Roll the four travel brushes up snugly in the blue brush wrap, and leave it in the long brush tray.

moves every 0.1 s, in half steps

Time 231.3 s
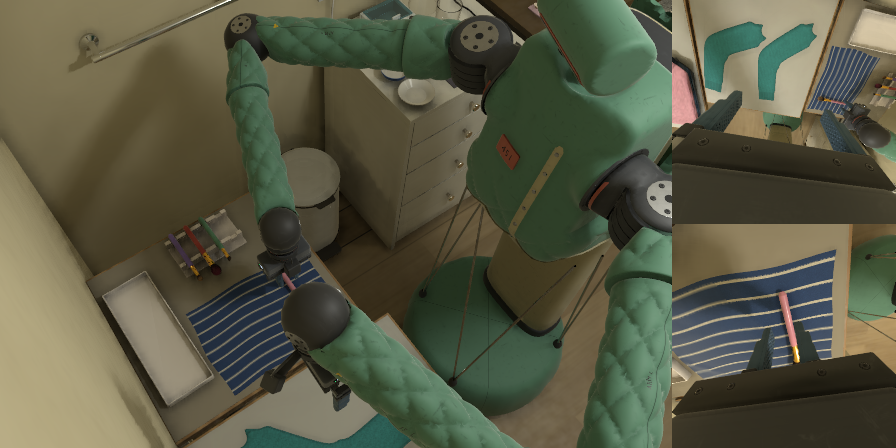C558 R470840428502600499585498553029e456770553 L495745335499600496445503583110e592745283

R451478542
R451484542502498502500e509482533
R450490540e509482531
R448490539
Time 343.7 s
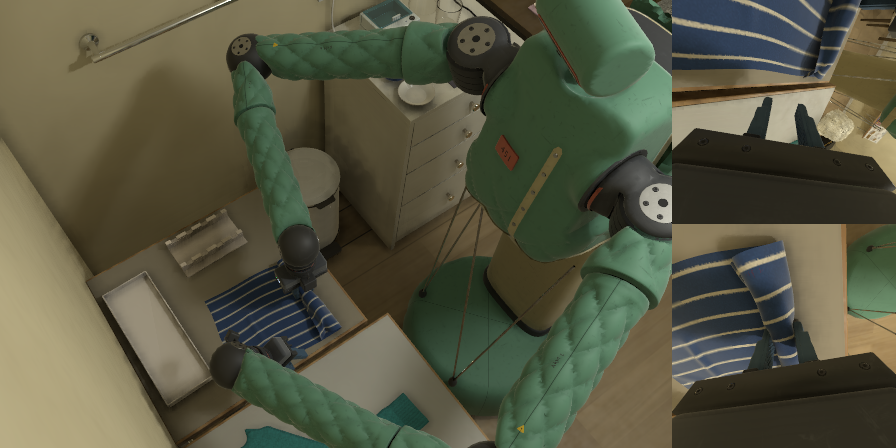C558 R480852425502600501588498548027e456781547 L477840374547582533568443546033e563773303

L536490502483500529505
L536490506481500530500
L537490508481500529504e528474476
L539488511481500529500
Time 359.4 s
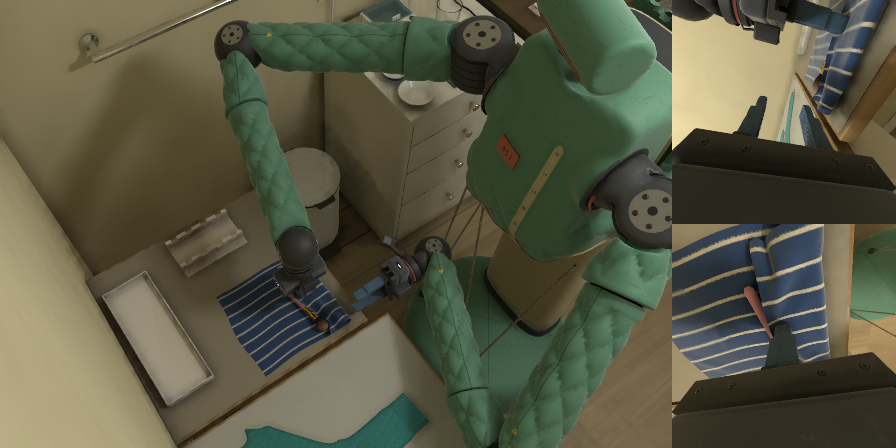C558 R479849422502600501585498552000e451766540 L514829408414500449499600502047e580821314

hold
hold
L501498494505502495503e521504490
L500498490510506490497e541512483
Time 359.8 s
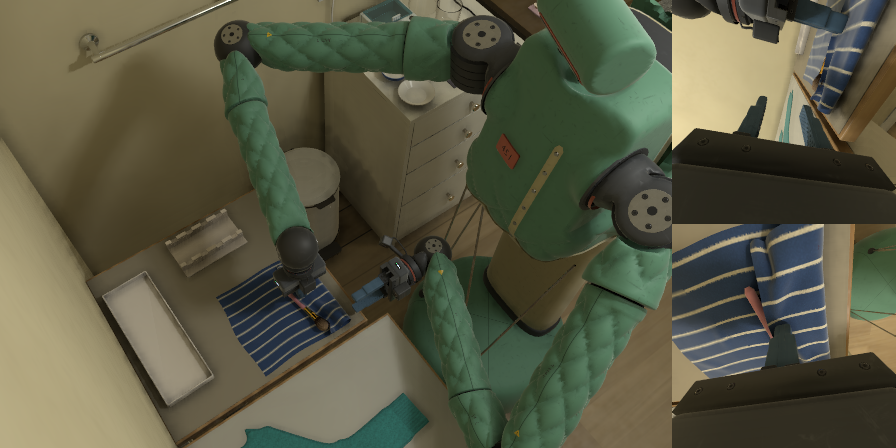C558 R479849422502600501585498552000e451766540 L514829407413504450502600505050e582821314

L501500486516510483500e561518475
L502502484519512478497e568518472
R502498498 L500500484522512476497e560502471
L497500485521512478500e542484467
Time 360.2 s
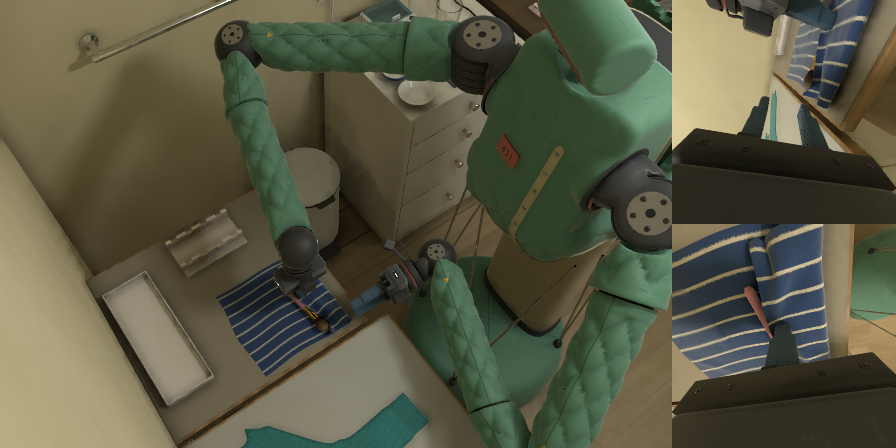C558 R479849422501600501585498552000e451766540 L513830403412525460519596519041e594824309

L497502485521514478500e535472463
L499504485522514476497
L499502487522514476500
L499504487522514476497
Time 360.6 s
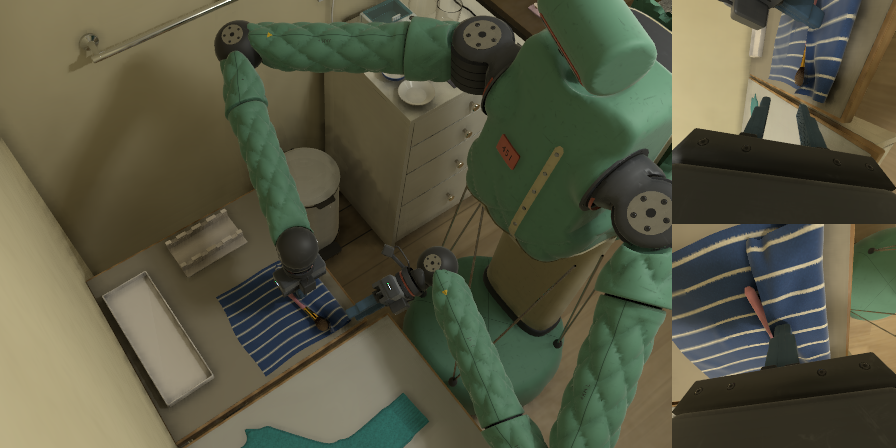C558 R479849422502600501585498552000e451766540 L511831399415546474537587531035e601819301

L496504489522514476500
L496504491522512474500
L496502491522510476500
L494502492524510477500e517460471
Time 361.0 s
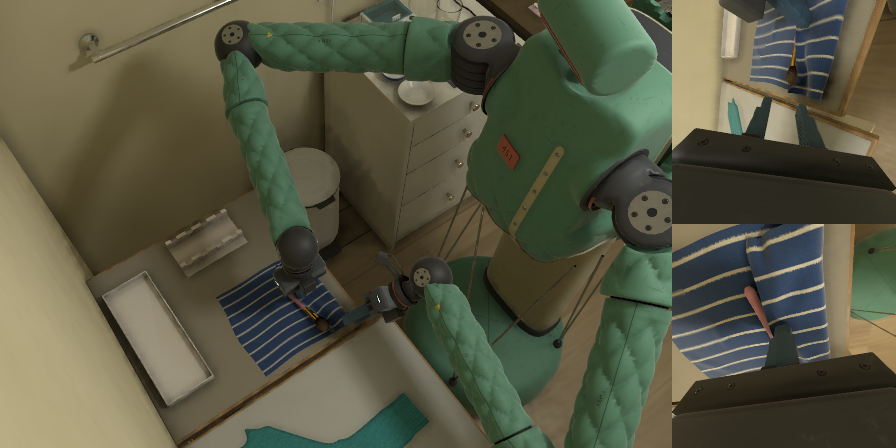C558 R479849422502600501585498552000e451766540 L509832397422562488553575539035e606813295

L494504490524508477500
L492504492526506475497
L492508492526506475496
L492508492526506477508
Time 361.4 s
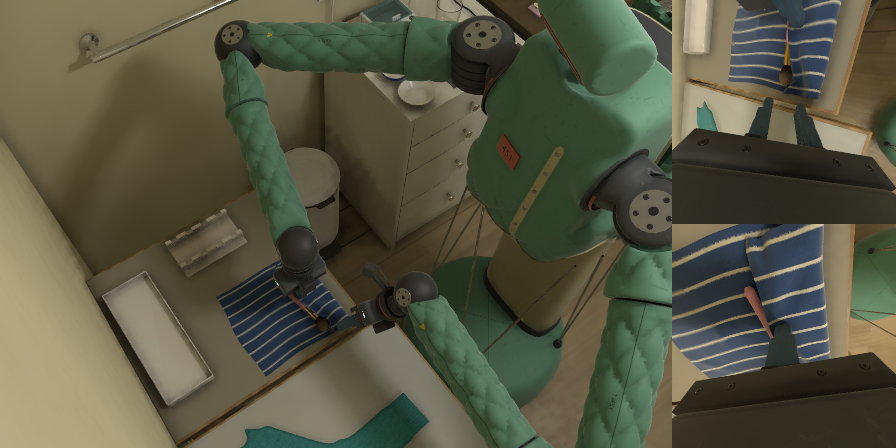C558 R479849422502600501585498552000e451766540 L506834394435576505568555549031e609806291

L489510493524504477500
L489510493526504477500
L489510495526504477497
L491512496524504477500
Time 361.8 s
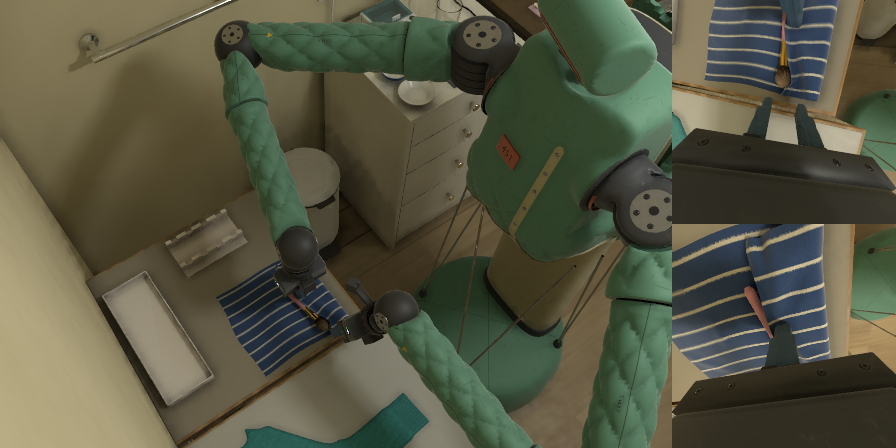C558 R479849422502600501585498552000e451766540 L502838392451584524578530555032e611803289

R502498500 L492510498526504477500
L494510501526504477497
L495514503521504480500
L495516505514502485500e487502505
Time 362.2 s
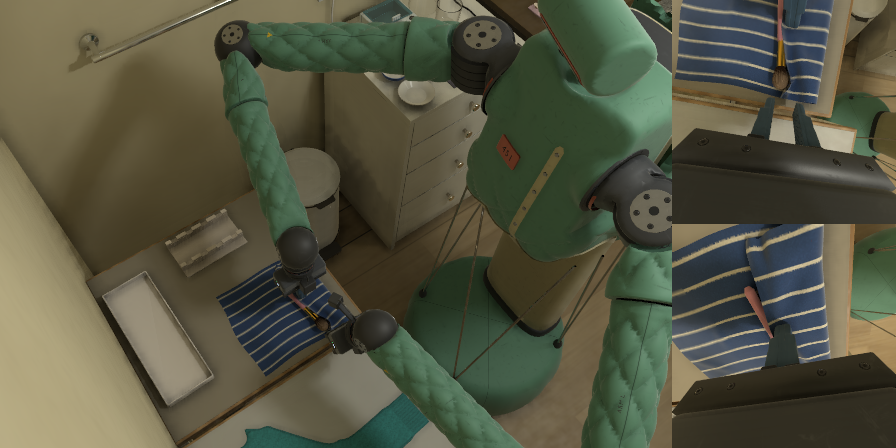C558 R479849422502600501585498552000e451766540 L499843391465585539582508556027e610802289

L497514505509500490500
L499510506506500493500
L501506504505500497500
L502500502502500498500
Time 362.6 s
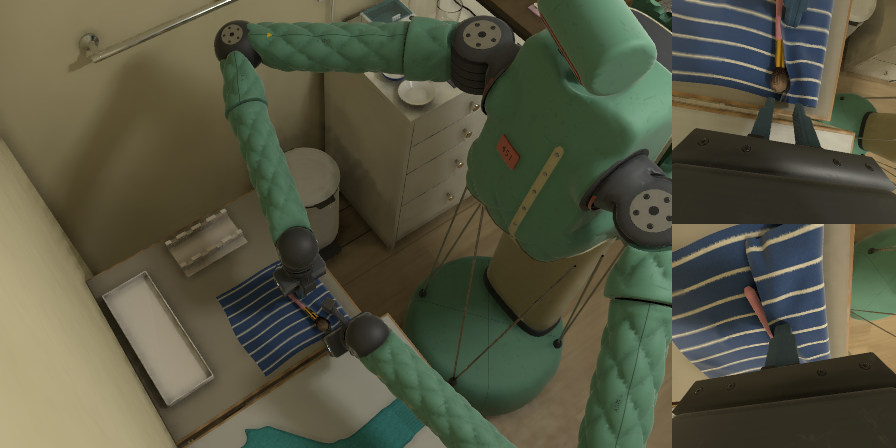C558 R479850422502600501585498552000e451766540 L498845392469585543582501557027e609803289

hold
L502498500
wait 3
L502498500
hold
hold
L499502504
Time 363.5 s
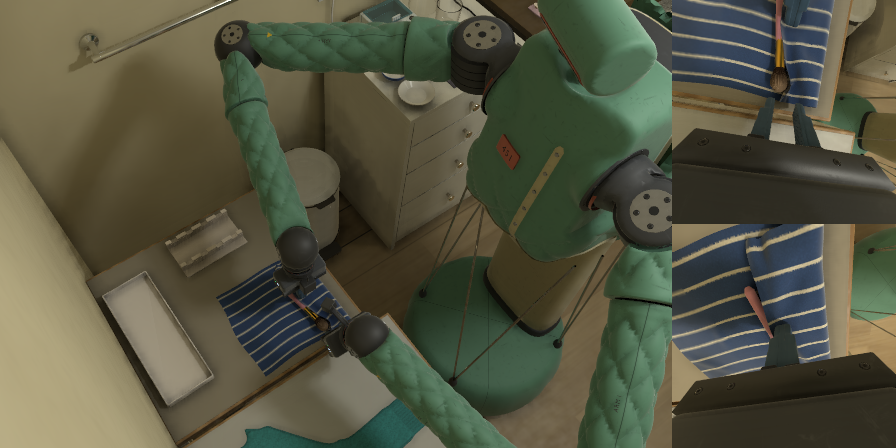C558 R479849422502600501585498552000e451766540 L498845392469585543582501557027e609803289

L499506506
L498508508
L496508507
L498508508
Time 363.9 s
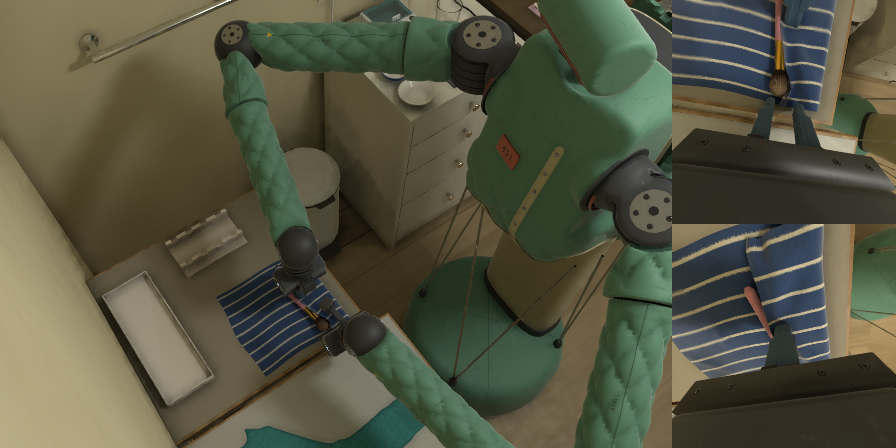C558 R479849422502600501585498552000e451766540 L497847394469585543582501557027e608804291

L501508506
hold
hold
L502496500500500500495
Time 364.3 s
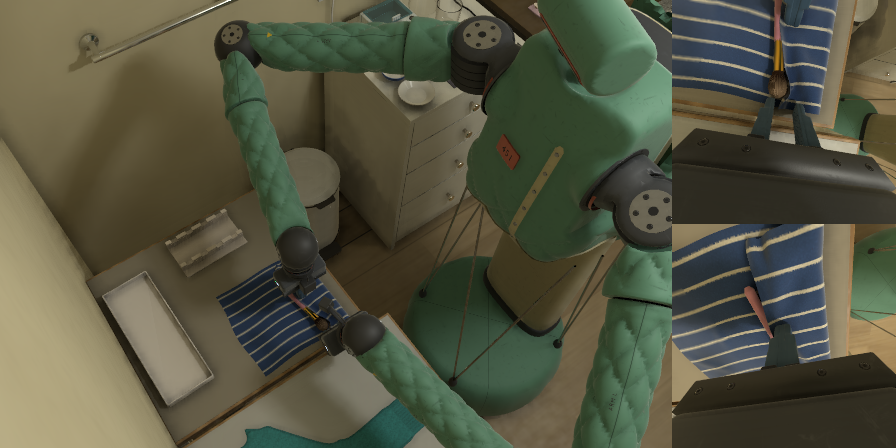C558 R479849422502600501585498552000e451766540 L497849395469585543582501557027e607805291

hold
L502498500500500500495
hold
L502498500500500500495
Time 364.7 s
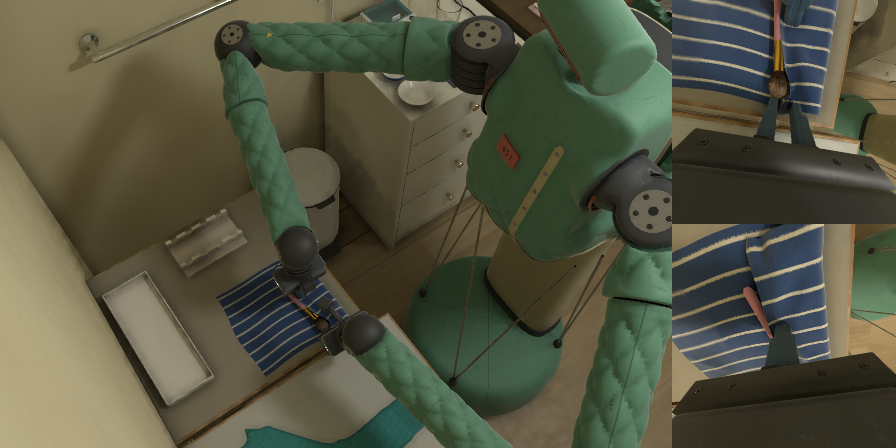C558 R479850422502600501585498552000e451766540 L497849395470585543582501557019e607805291

hold
L502496500500500502496
hold
L502498498500500500497
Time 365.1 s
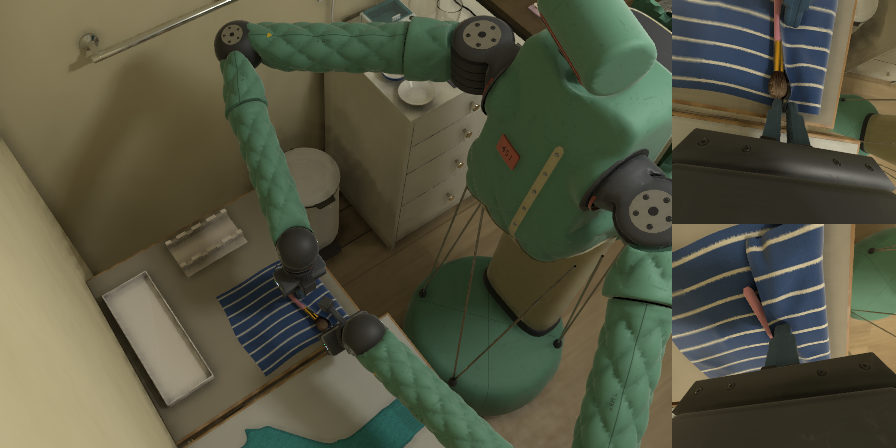C558 R479850422502600501585498552000e451766540 L497849395469585543582502557009e607805291

hold
L502498500500500500497
hold
hold
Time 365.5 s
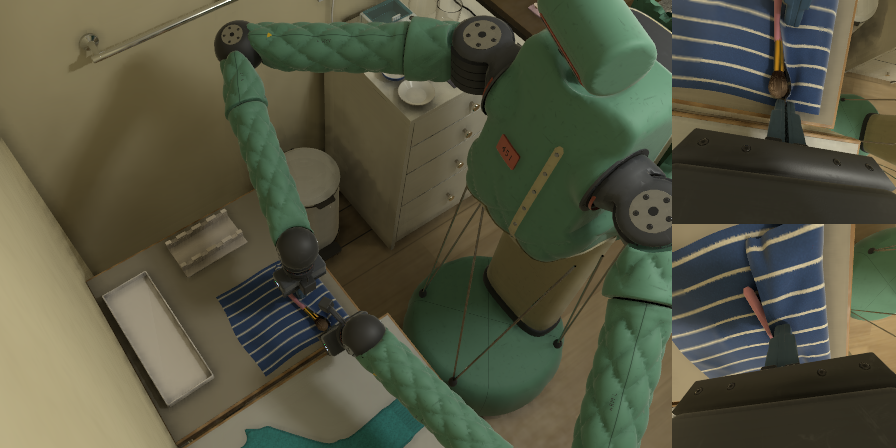C558 R479850422502600501585498552000e451766540 L497849395469585543582501557002e607805291

L502492500500500498505
L502488498
L501484496503500497500
L499482496503500495500
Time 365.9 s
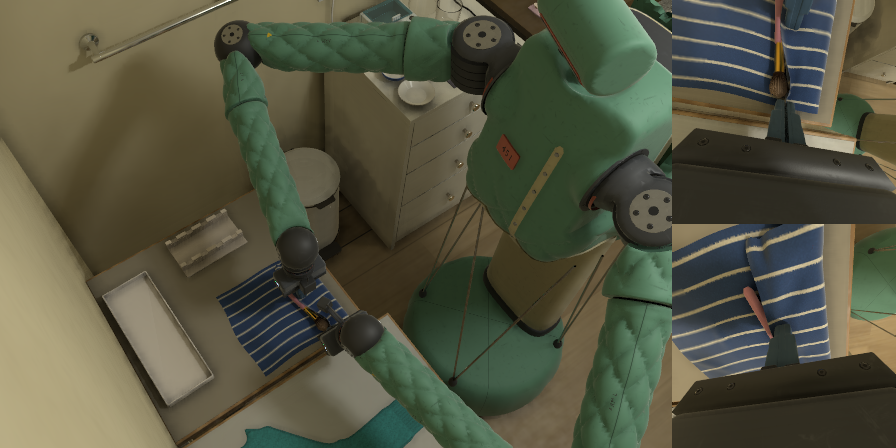C558 R479850422502600501585498552000e451766540 L497847394471585544582499557002e607804291

L494482492504500493500
L490484491506500491500
L490488491506500493500
L491490494503500495500
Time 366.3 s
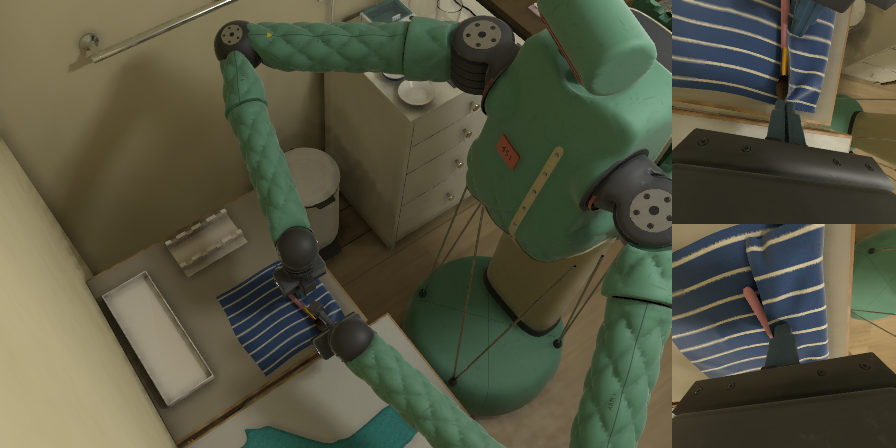C558 R479850422502600501585498552000e451766540 L495845392476585547582493556002e605803291

hold
hold
hold
hold
hold
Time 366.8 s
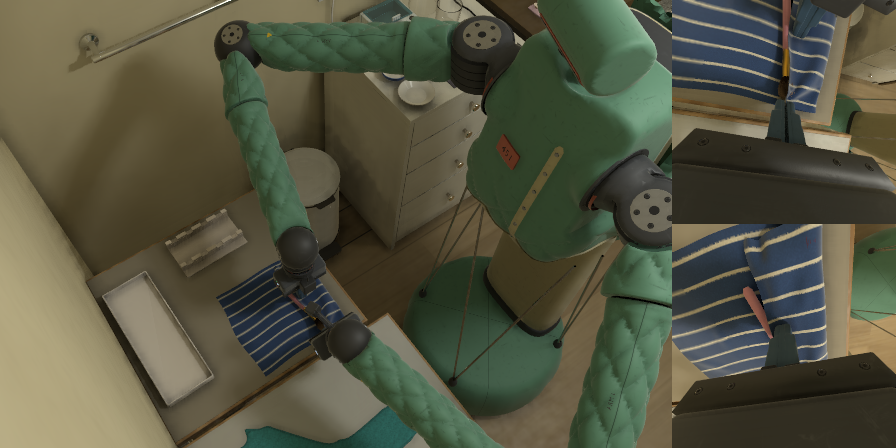C558 R479850422501600501585498552000e451766540 L494844392477585547582491556002e604803291

R502492500 L500496498
R502486502 L500496498502500498500
R503482505 L500496498
R504482509502498500500 L498496500500500498500
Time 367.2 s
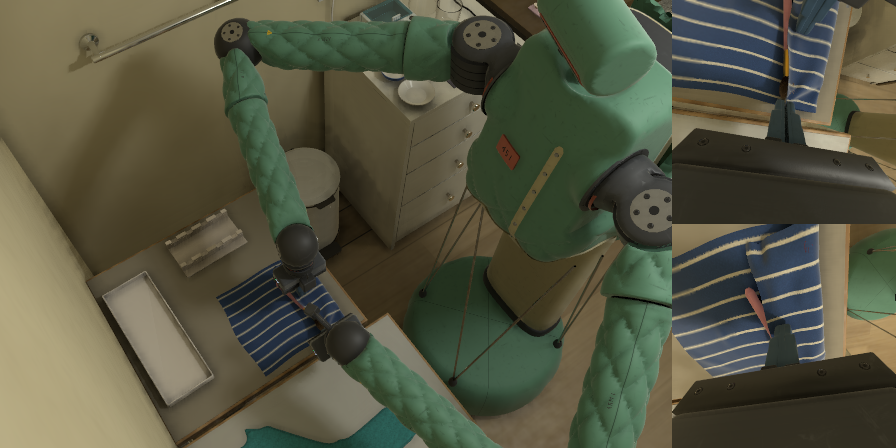C558 R479847423501600501585498552000e451765541 L493844392478585548582490556002e604803291

R509486516 L498496500500500498500
R511492523500500500500 L498496498
R513496525 L498496498502500498500
R511496525 L498494498503500497500
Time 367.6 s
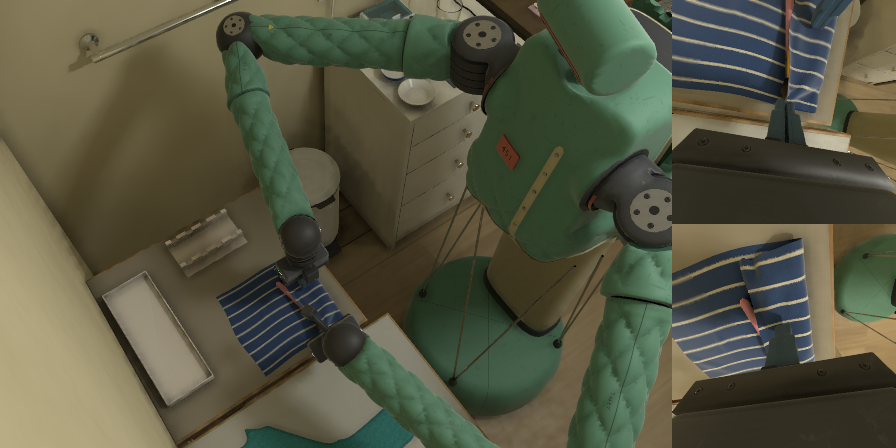C558 R481846427501600501585498553000e452764546 L493844391479585549582488556002e603802291

R511500517 L498496498
R506504510 L498496498500500498500
R503506505 L500496498
R503504503 L500496498
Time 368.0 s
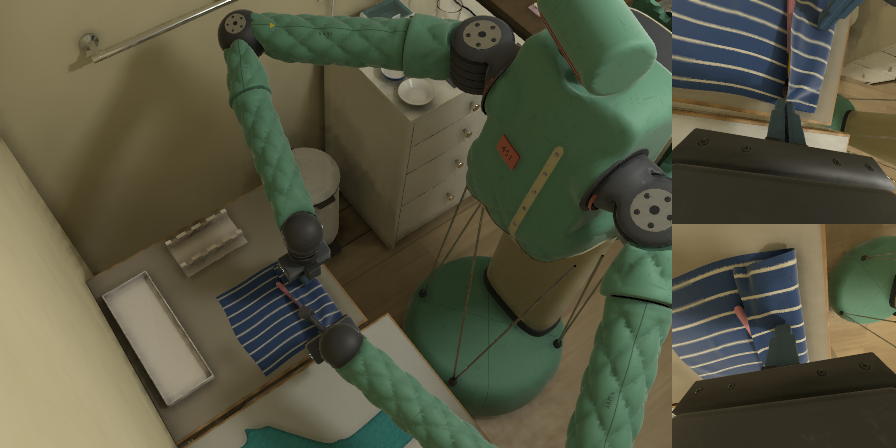C558 R482847429502600501585498553000e453764548 L492843391480585549582486556002e603802291

R504502501
hold
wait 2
R502498500
R502502500
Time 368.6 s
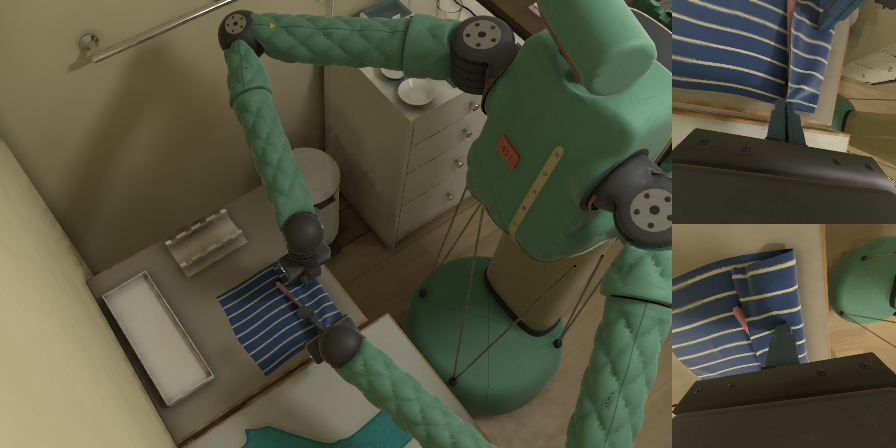C558 R482848430501600501585498553000e453765548 L492843391480585549582486556002e603802291

R502504498
R502504498
R502504500
R502504500
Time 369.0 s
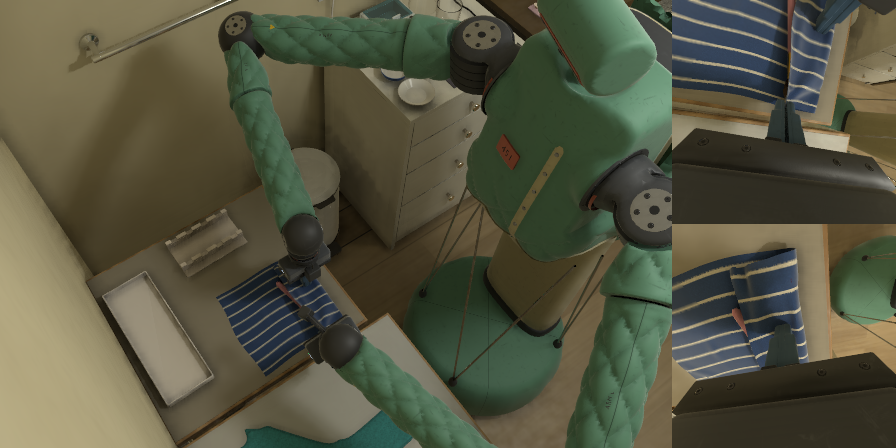C558 R481849430501600501585498553000e453765548 L492843391480585549582486556002e603802291

R502504498
R502498500
hold
hold
